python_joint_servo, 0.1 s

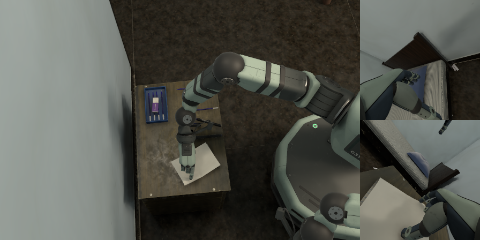R joints 132 49 -36 94 -53 -20 -79, 421 -435 405, 15 12 -98, 75 64 20, 47, tips 12 -2 104, 13 78 105, 5 37 62, -8 34 55. L joints 137 -6 59 80 60 -15 -2, 544 -47 634, 0 0 -100, -100 0 0, 81, tips 13 10 103, 18 -89 104, 3 -89 105, -11 -90 102. Torso joints 262. Camera 702 -156 1677, -29 -31 -91, -65 76 -5
right.servo_j([2.307, 0.864, -0.628, 1.645, -0.931, -0.343, -1.376])
right.gripper.move(0.047)
right.move_thumb(0.012, -0.002, 0.104)
right.move_index(0.013, 0.078, 0.105)
right.move_middle(0.005, 0.037, 0.062)
right.move_ring(-0.008, 0.034, 0.055)
left.servo_j([2.396, -0.112, 1.034, 1.401, 1.047, -0.265, -0.035])
left.gripper.move(0.081)
left.move_thumb(0.013, 0.010, 0.103)
left.move_index(0.018, -0.089, 0.104)
left.move_middle(0.003, -0.089, 0.105)
left.move_ring(-0.011, -0.090, 0.102)
torso.move(0.262)

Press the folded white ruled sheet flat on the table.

right.servo_j([2.298, 0.764, -0.631, 1.687, -0.835, -0.288, -1.318])
right.gripper.move(0.050)
right.move_thumb(0.013, -0.005, 0.104)
left.servo_j([2.396, -0.113, 1.034, 1.400, 1.047, -0.266, -0.036])
